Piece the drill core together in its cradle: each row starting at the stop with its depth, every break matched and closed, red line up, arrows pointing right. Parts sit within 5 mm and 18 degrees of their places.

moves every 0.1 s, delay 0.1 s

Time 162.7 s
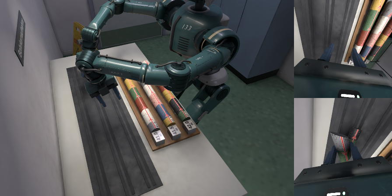C544 R424659459476597491544519588041e458597536 L463649396526596508589472537057e523604381

R537499506511455504500
R538500506511456504500
R538500505511456504500
R537499506511456505500
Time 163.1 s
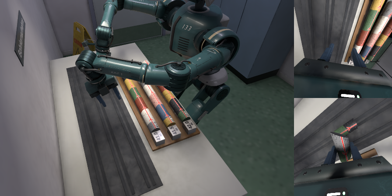C544 R438660461476597491486506599041e458595540 L463649397526596508589472537057e523604381

R537499506511456505500e502491503
R537500506511456504500e502492501
R538500505511456504500e502493499
R538499506511456504500e502494497
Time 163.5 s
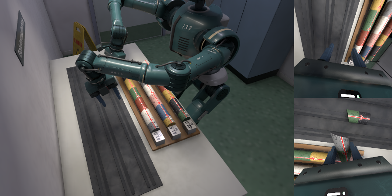C544 R454659463476597491428489569041e459592541 L463649397526596508589472537057e523603381

R537499506511456504500e503491495
R537499506511456504500
R540501506511458504500
R544502507510461503500
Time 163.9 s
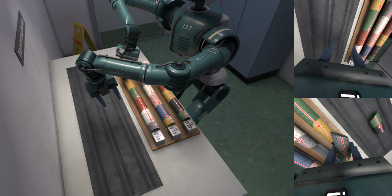C544 R473660466476597491403476499041e460588538 L463649396526596508589472537057e523604381

R540505507507471502500
R531508505503485501500
R520508503501495500500
hold
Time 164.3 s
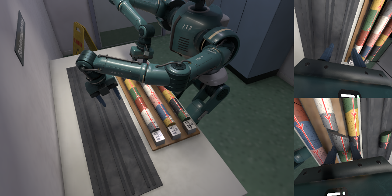C544 R488662468477597491411475463041e460588532 L463649396526596508589472537057e523604381

hold
R500499500
hold
R500503499
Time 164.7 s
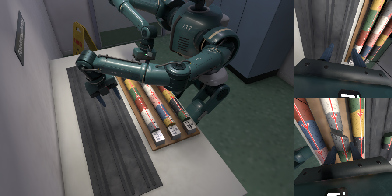C544 R489663468477597491411475463041e460588532 L463649396526596508589472537057e523604381

R501510498500501500500
R501515498
R501516498
R501514498500501500500
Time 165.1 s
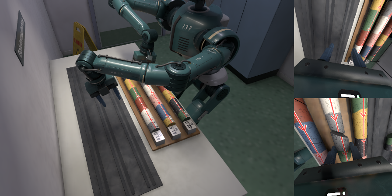C544 R489669468477597492410475463041e460591529 L463649396526596508589472537057e523604381

R501511498e501503492
R500508498
R500506498
R501505499
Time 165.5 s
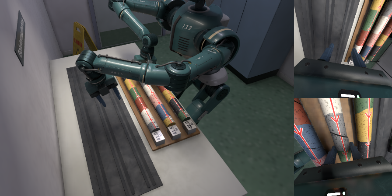C544 R489673467477597492410475464041e460593527 L463649396526596508589473537057e523603381

R501503499
hold
R500501500
hold
hold
R500499500
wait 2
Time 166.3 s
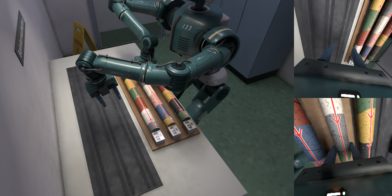C544 R490674467477597492410475464041e460594526 L463649396526596508589472537057e523604381

hold
R500500500500500500515
R500501500
hold
R500501500
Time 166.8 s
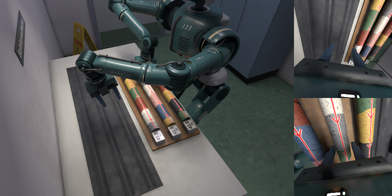C544 R490674467477597492410475464055e460594526 L463649396526596508589473537057e523603381

R501496500
R503486501
R499476502
R486472502
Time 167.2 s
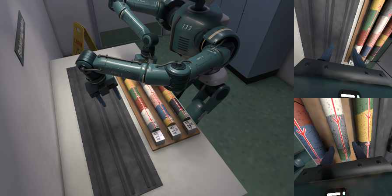C544 R490670467477597492410475464056e460592527 L463649396526596508589472537057e523603381

R471474501
R458483499 L500500500
R451492498500500501500
R448498498
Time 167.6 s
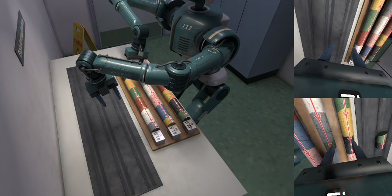C544 R474661467477597492410475464056e459589539 L463649397526596508589473537057e523603381

R448499498e498505516
R448499498499499501500e499504511
R448499497
R447500497
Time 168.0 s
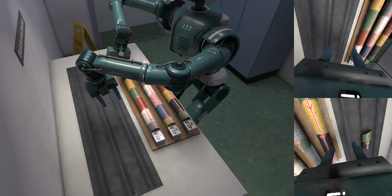C544 R454660466476597491410475463056e459591543 L463649396526596508589473537057e523603381

R448502497
R451505497
R457509497
R469512497
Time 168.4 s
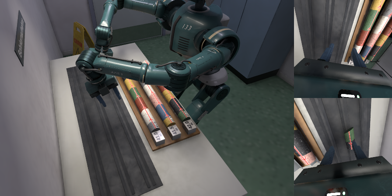C544 R432662466477597491410475463056e458596544 L463649396526596508589473537057e523603381

R482512498499500501500
R493507499
hold
hold
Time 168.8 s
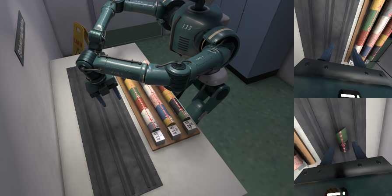C544 R425666465476597490410474464056e457599542 L463649396526596508589473537057e523603381

hold
R500500499
hold
R499507499
R497517499
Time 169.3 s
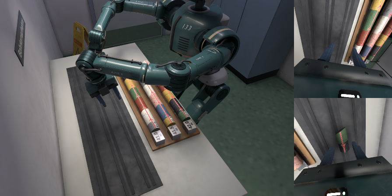C544 R425666465476597490411474464056e457599542 L463649396526596508589473537057e523603381

R495524498500501500500
R494527497
R495522498
R497515499
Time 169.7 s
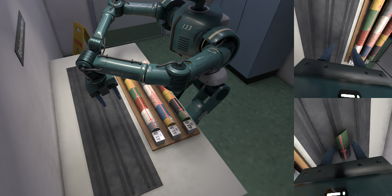C544 R423676464476597491410474464056e456604539 L463649396526596508589473537057e523603381

R498507499
hold
hold
R500500500500500500460
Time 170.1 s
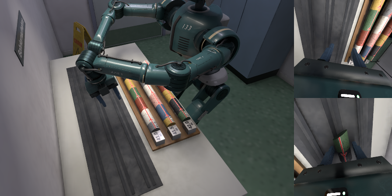C544 R422679464476597490410474464056e456607538 L463649396526596508589473537057e523603381

R500500500500500500460
R500500500500500500460
R500500500500500500460
R501499500500500500490
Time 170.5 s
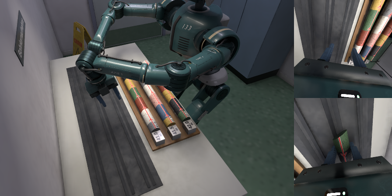C544 R422679464476597490410474464041e456607538 L463649396526596508589472537057e523603381

R501491500500500500490
R501479500500500500490e501487501
R504465502500500500500e502480505
R511458505500500499500e503477510
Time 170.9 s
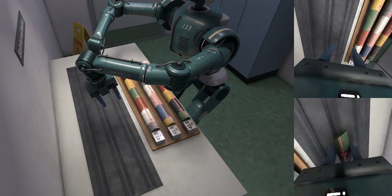C544 R423674464476597491410474464041e456604539 L463649396526596508589472537057e523603381

R524463510501500497500e504478515
R538475516502500495500
R546487519503500494500
R549494520503500493500
